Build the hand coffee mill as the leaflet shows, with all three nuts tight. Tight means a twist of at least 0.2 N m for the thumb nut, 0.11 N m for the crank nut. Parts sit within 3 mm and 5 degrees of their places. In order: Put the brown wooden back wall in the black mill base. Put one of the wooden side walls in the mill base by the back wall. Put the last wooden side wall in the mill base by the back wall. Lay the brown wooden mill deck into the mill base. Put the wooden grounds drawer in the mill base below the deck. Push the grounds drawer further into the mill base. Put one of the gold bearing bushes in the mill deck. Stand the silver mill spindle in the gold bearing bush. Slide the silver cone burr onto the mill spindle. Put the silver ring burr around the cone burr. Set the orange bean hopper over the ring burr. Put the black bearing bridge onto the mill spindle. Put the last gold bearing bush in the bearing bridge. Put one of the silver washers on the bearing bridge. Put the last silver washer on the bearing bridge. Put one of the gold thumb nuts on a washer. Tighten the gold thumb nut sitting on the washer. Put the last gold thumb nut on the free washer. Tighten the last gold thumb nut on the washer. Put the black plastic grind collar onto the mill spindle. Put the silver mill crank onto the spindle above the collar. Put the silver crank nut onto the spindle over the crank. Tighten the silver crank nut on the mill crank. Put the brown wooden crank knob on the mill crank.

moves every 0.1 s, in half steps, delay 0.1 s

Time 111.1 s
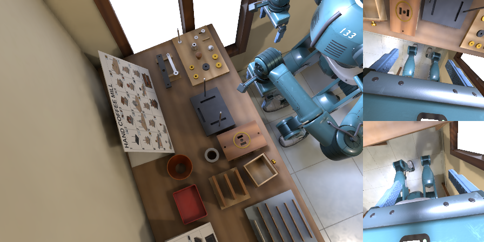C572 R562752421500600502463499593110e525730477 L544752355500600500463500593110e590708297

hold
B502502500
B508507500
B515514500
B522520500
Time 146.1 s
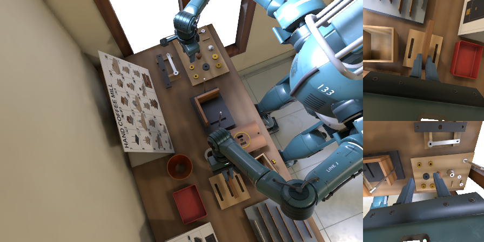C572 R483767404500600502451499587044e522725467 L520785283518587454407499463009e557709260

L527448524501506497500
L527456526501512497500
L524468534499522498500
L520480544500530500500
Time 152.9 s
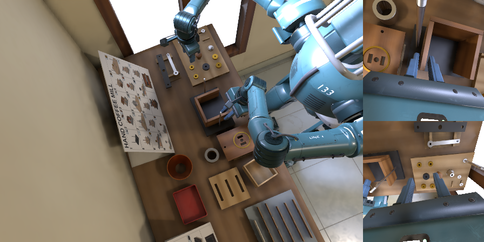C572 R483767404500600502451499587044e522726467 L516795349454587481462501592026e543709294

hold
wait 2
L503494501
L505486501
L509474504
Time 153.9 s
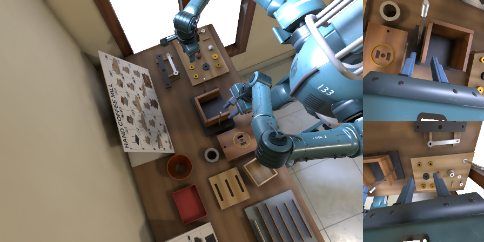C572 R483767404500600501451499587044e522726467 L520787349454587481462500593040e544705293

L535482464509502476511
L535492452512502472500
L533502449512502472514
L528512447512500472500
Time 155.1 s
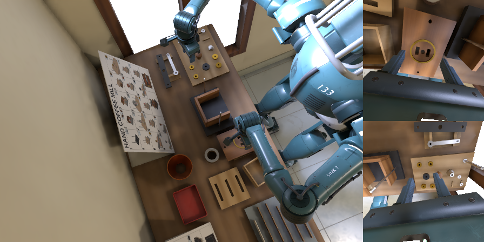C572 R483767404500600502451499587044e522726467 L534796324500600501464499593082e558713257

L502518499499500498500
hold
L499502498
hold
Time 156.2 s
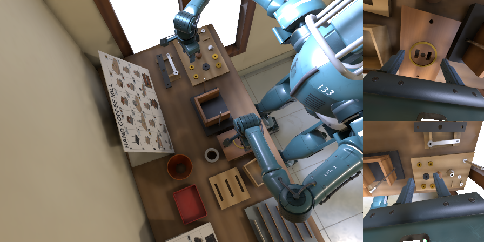C572 R483767404500600502451499587044e522726467 L534800324500600500463500593085e557716258

L503510501500498500496
L501510502
L501510502
L501508502
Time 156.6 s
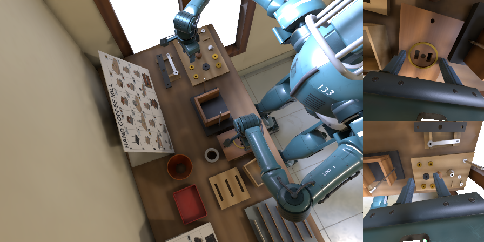C572 R483767404500600502451499587044e522726467 L534802324500600500463500593078e557718259

L501508502
L500506500
L500506500
L500506500
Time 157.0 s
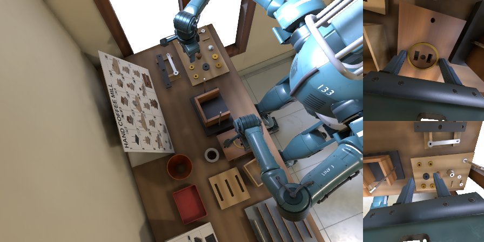C572 R483767404500600502451499587044e522726467 L534804325500600500463500593078e556719259

L500506500
L500500500
hold
hold
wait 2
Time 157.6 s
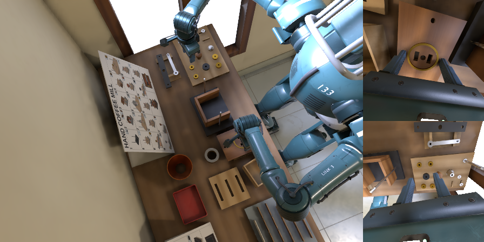C572 R483767404500600502451499587044e522726467 L534804325500600500463500593078e556719259

hold
L500500500500500500472
L499500498
hold
hold
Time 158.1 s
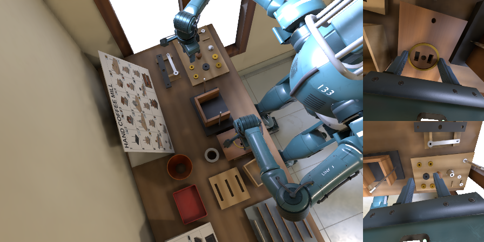C572 R483767404500600502451499587044e522726467 L534804324500600500463500593069e556719259

L500500500
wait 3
L500496500
L500492500
L501490502
L501488502
L500488500
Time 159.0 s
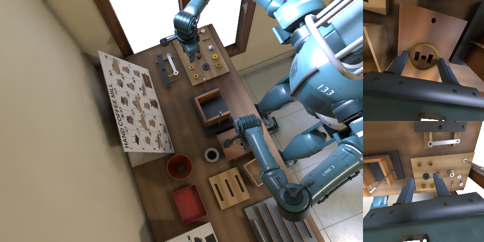C572 R483767404500600502451499587044e522726467 L534803325500600500463500593069e557718259

L499488498
L499488498
hold
L502496499
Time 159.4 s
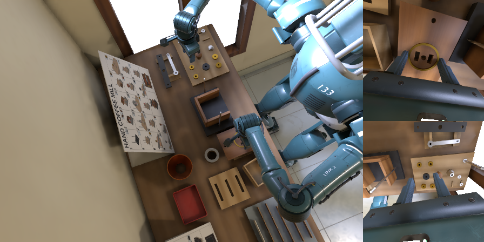C572 R483767404500600502451499587044e522726467 L534800324500600500463500593069e557717258

hold
hold
hold
L500492500
L499480498500496500500
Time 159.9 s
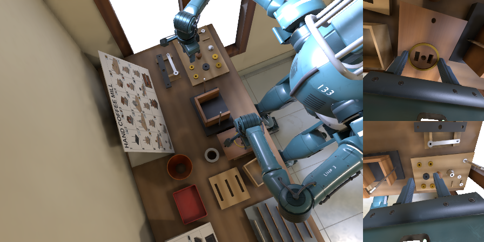C572 R483767404500600502451499587044e522726467 L534800324500600500463500593069e557717258

L499462498500494500500
L501448497500492500500
L501440495500490500500
L500436493500488500500
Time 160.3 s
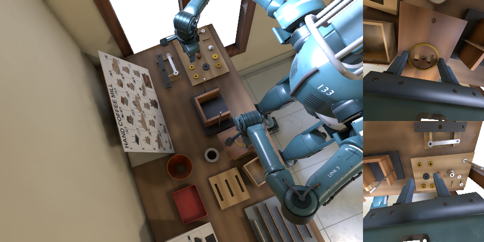C572 R483767404500600502451499587044e522726467 L534791324500600500458500591069e559713257

L503436494500488500500
L504438495500488500500
L499444498500484500500
L493450504500476500500e506466506
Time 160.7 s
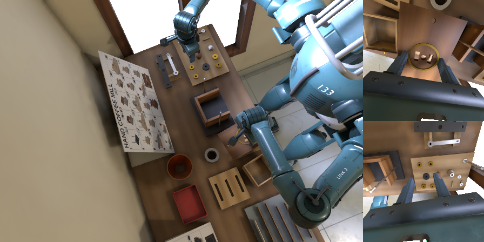C572 R483767404500600502451499587044e522726467 L535777322500600500450500586069e562705254

L490454506500472500500
L491456508499472498500
L492458507499474498500
L491458508500474500500
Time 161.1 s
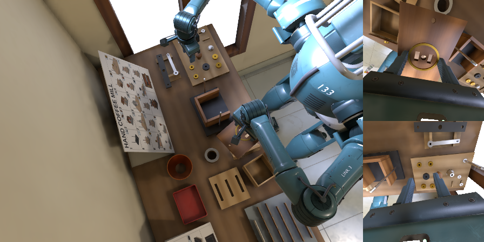C572 R483767404500600502451499587044e522726467 L533767324501600500433501574069e563699256

L491458508500472500500
L490460510500472500500
L487466514498472501500
L483476519498472501500
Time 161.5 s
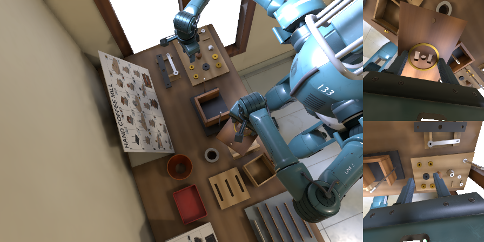C572 R483767404500600502451499587044e522726467 L531759325501600500419501559069e564694258

L480486525501472502500
L478494526501472502500
L476496527500472500500
L476496527500474500500e485488534
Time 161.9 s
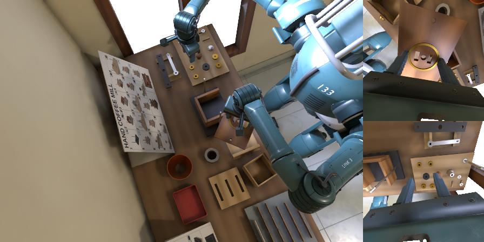C572 R483767404500600502451498587044e522726467 L527756331500600500408500539069e561691264

L476496527500474500500e487488533
L476496527501472502500e486492531
L478498526501472502500e485494530
L478498526500472500500e486496531
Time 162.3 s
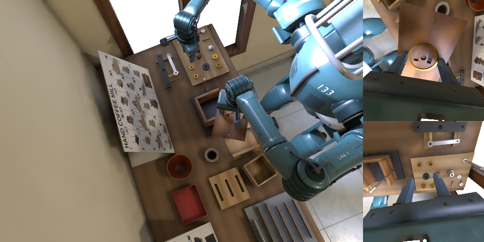C572 R483767404500600502451499587044e522726467 L522755337500600500402500519069e557689271

L476498527500472500500e487496533
L476498527500472500500
L477496529500472500500
L478498531501474502500
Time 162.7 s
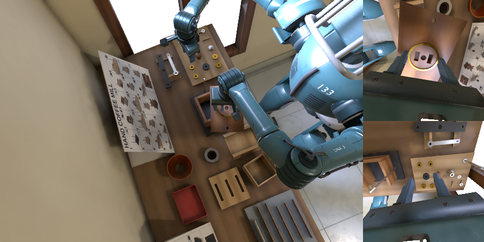C572 R483767404500600502451499587044e522726467 L517755343501600500400501498069e554689278

L477498529501474502500
L476498527500472500500
L477500529500472500500
L480504530500476500500
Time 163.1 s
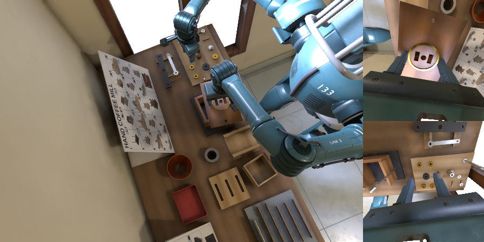C572 R483767404500600502451498587044e522726467 L512755349500600500403500477069e551689286

L482510529500482500500
L481514527501488502500
L482514524501490502500
L484512521500492500500
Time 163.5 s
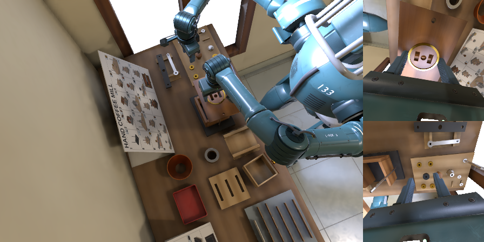C572 R483767404500600502451499587044e522726467 L508757355500600500406500465069e549690293

L490508515500494500500
L494504510
L498502504
hold
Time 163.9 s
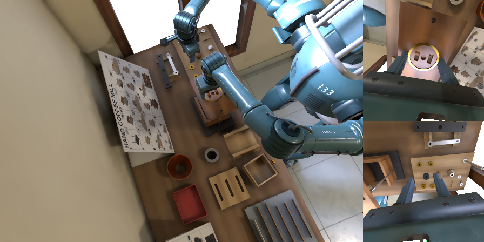C572 R483767404500600502451499587044e522726467 L506759358500600500408500461069e547692297

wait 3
L500500500
L500502500
L498504501
L498506501
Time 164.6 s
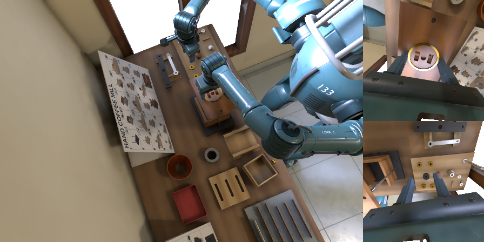C572 R483767404500600502451499587044e522726467 L506760358500600500408500461069e547692297

L500508500
L500508500
L500508500
L500508500
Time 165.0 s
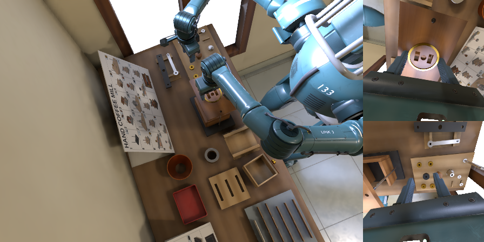C572 R483767404500600502451499587044e522726467 L505761358500600500408500462069e547693297

L500508500
L500508500
L500510500
L500510500
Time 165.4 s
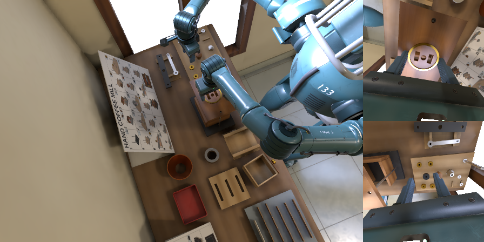C572 R483767404500600502451499587044e522726467 L505763358500600500408500462069e546694297

L500510500
L500510500
L502510499
L502512499
